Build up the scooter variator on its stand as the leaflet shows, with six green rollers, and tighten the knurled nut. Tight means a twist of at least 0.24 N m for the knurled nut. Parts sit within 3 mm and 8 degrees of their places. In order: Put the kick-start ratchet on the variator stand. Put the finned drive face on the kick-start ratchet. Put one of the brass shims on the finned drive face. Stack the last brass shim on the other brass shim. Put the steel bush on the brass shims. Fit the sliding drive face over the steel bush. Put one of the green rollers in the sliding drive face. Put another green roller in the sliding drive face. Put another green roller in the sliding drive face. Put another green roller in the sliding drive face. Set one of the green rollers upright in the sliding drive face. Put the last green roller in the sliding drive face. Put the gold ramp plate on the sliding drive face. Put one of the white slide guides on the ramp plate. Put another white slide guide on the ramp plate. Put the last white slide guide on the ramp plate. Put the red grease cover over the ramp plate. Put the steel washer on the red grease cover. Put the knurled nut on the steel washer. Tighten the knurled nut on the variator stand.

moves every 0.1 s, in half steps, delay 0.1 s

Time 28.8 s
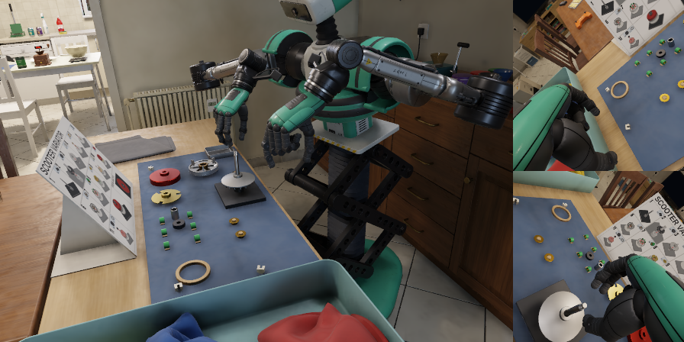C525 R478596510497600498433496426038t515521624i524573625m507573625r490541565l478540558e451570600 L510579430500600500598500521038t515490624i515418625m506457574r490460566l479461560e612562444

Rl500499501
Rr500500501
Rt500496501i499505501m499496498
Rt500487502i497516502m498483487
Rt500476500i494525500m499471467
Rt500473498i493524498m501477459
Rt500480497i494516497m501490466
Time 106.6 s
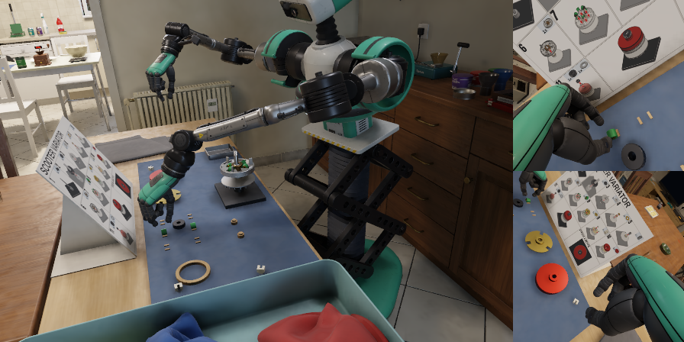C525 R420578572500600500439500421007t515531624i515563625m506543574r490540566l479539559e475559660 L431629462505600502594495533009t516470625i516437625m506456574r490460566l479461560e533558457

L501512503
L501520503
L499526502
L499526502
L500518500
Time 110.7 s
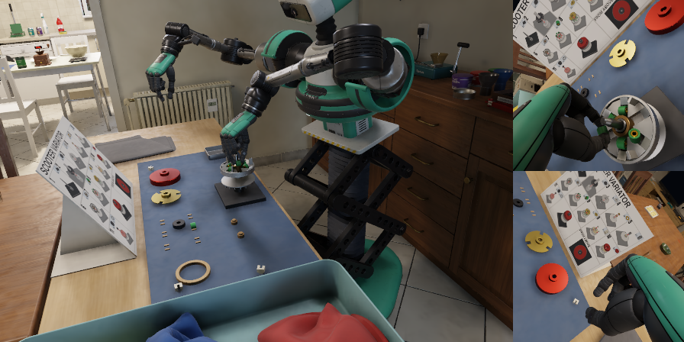C525 R420578572500600500439500421007t515531624i515563625m506543574r490540566l479539559e475560660 L480611505507599487596497529001t515464624i516441625m506455563r490458556l478458551e548535452

L502514501
hold
hold
hold
hold
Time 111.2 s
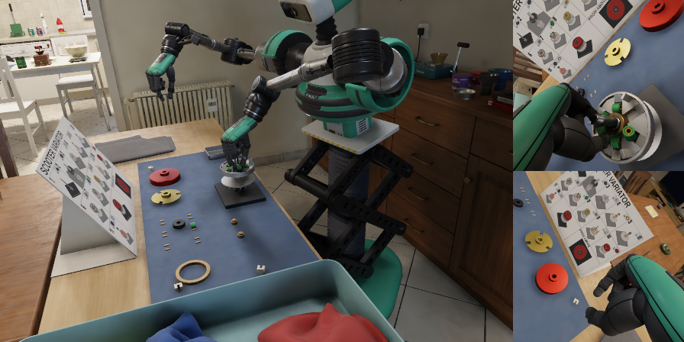C525 R420578572500600500439500421007t515531624i515563625m506543574r490540566l479539559e475560660 L480613505506599487596497528001t515464624i516441625m506455563r490458556l478458551e547536452

hold
Rt500499500i500501500 Lr500499500
Lt501496499i501504499
Lt500501500i500499500r500501500
Lr500501500
Lt500502500i500499500
Lt500502500i500498500
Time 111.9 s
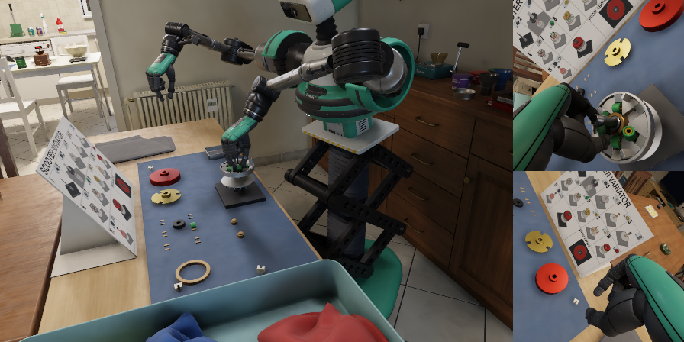C525 R420578572500600500439500421009t515530624i515564625m506543574r490540566l479539559e475560660 L480613505506599487596497528003t515466624i516439625m506455563r490458556l478458550e547536452

hold
hold
Li499499500
hold
hold
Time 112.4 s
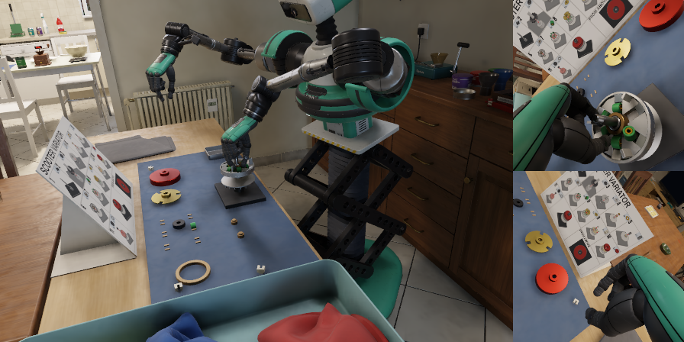C525 R420578572500600500439500421009t515530624i515564625m506543574r490540566l479539559e475560660 L480613505506599487596497528006t515467624i515437625m506455563r490458556l478458550e547536452

hold
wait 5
R507502493500506500500 L500494500
R520508482500516500500 L500486500e507486500
R543520461502532501500e490500491 L501468498t500501500i500501500m500500502r500501502l500501501
R566530438503550502500e470504473 L502448494t500502500m500503504l500501503
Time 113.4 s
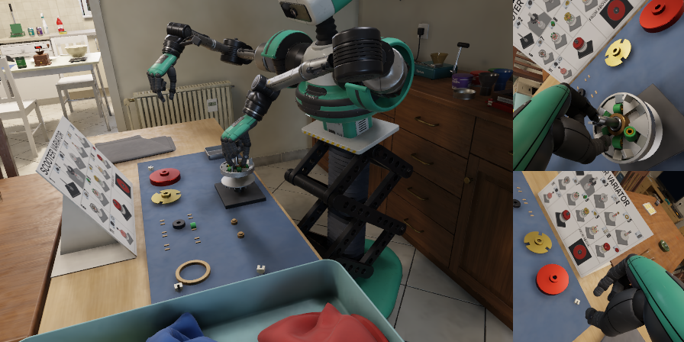C525 R422579571500600500434500424009t515530624i515564625m506543574r490540566l479539559e474560660 L480612505506599487596497528006t515467624i515437625m506455563r490458556l478458550e548535452

R583536423503562502500 L510434475502500501500i500501500m500501507r500501506l501503504
R589544415504568501500 L522438450504502501500i500499500m500500504r500501504l501501506
R589542411504572501500 L532444420m500500503l501501503
R592540410503572502500e419514334 L541456397505502503500m500500502r500500502l500500502
R591538415504568501500e440462332 L545464390505502503500m500500502r500500502l500500502
